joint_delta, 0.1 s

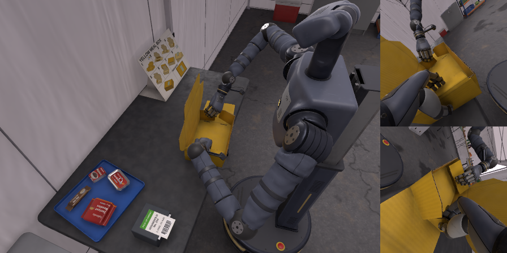R joints 75 70 -115 116 91 -16 -73, 421 -219 807, 45 4 -89, -9 100 0, 0, tips 14 39 124, 20 51 124, 2 52 126, -13 53 122, -28 52 109. L joints 25 35 -46 110 73 -67 -47, 392 52 815, 0 -13 -99, 4 99 -13, 55, tips 15 -16 125, 21 -86 125, 4 -87 125, -12 -82 121, -28 -81 110. Torso joints 700. Base. Camera 272 733 1759, 19 -65 -73, -97 -25 -3

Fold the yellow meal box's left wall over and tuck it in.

R497498506488538491471500t508529485i499487494m502489494r501496499l501497499 L502499496492494494502485t501499500i500506500m500505500r500502500l500500500 B500500500
